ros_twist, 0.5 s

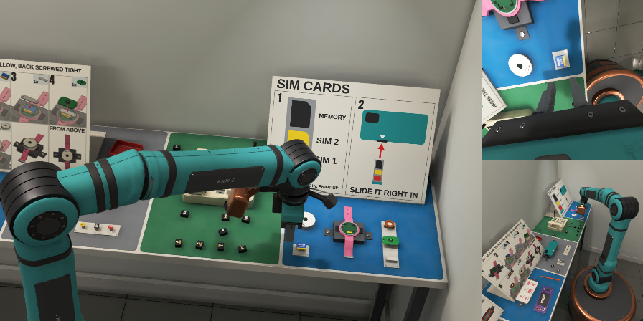R 535 -310 66, 0 1 -100, -89 -45 -1, 28. Camera -457 -722 1312, 63 35 -69, 50 -87 2

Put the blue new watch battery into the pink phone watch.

twist: {linear: {x: 0.015, y: -0.038, z: -0.042}, angular: {x: -0.01, y: 0.00, z: -0.02}}
gripper: {position: 0.028}
